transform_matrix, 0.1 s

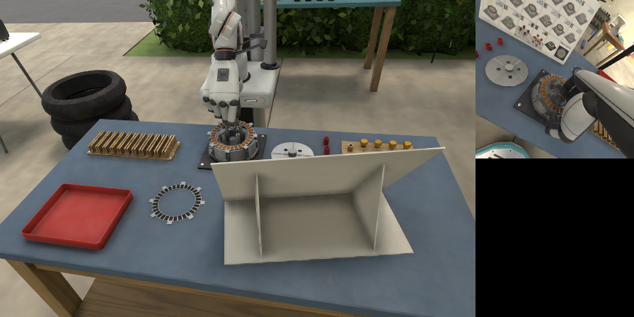R 466 104 75, -14 2 -99, 99 2 -14, 10, tips 24 44 155, 25 85 158, 9 64 90, -15 61 80, -31 59 72. Base. Camera 1304 316 636, -75 -19 -64, -19 98 -7
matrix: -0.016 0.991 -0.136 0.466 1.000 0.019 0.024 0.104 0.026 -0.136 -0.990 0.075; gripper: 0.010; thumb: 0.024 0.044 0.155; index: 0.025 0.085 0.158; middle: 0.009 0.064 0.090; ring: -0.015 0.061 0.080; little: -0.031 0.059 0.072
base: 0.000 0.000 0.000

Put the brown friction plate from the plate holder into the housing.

matrix: -0.016 0.991 -0.136 0.466 1.000 0.019 0.022 0.105 0.025 -0.135 -0.991 0.072; gripper: 0.000; thumb: 0.025 0.056 0.150; index: 0.027 0.072 0.151; middle: 0.009 0.064 0.089; little: -0.030 0.059 0.072
